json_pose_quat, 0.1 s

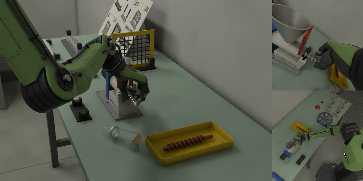R 436 -405 87, 3 -1 -100, 68 -74 3, 15, tips 15 32 124, 24 61 126, 6 61 125, -10 42 56. Camera -498 -746 615, 84 30 -45, 34 -94 1
{"arm": {"position": [0.436, -0.405, 0.087], "rotation": [0.010, 0.932, 0.363, 0.010], "gripper": 0.015, "thumb": [0.015, 0.032, 0.124], "index": [0.024, 0.061, 0.126], "middle": [0.006, 0.061, 0.125], "ring": [-0.010, 0.042, 0.056]}}

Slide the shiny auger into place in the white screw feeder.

{"arm": {"position": [0.444, -0.396, 0.088], "rotation": [0.001, 0.932, 0.363, 0.007], "gripper": 0.000, "thumb": [0.018, 0.056, 0.116], "index": [0.021, 0.047, 0.121], "middle": [0.005, 0.051, 0.120]}}
